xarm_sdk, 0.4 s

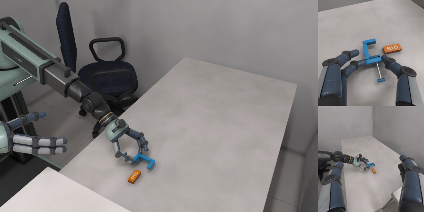R 648 -123 311, 40 87 -29, 91 -41 4, 126, tips 0 -75 146, 12 74 147, -12 74 147. L 726 124 38, 79 -9 -60, -21 -97 -14, 42, tips 0 32 147, 12 -35 147, -12 -18 143. Camera 1119 -421 742, -39 70 -59, 87 49 0
right.set_servo_cartesian([647.7, -123.0, 311.4, 171.7, -73.0, 73.8])
right.set_gripper_position(850)
right.move_thumb(0.0, -74.9, 145.6)
right.move_index(11.5, 73.6, 146.8)
right.move_middle(-11.5, 73.6, 146.8)
left.set_servo_cartesian([726.0, 124.0, 37.6, -166.9, -51.7, -22.7])
left.set_gripper_position(281)
left.move_thumb(0.0, 32.4, 146.8)
left.move_index(11.5, -34.8, 146.5)
left.move_middle(-11.5, -17.9, 143.2)

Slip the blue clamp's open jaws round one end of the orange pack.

right.set_servo_cartesian([647.7, -122.9, 311.4, 171.6, -73.0, 73.8])
left.set_servo_cartesian([725.2, 102.0, 23.5, -166.9, -51.7, -22.7])
left.set_gripper_position(179)
left.move_thumb(0.0, 21.5, 144.7)
left.move_index(11.5, -35.3, 146.6)
left.move_middle(-11.5, -3.0, 137.2)
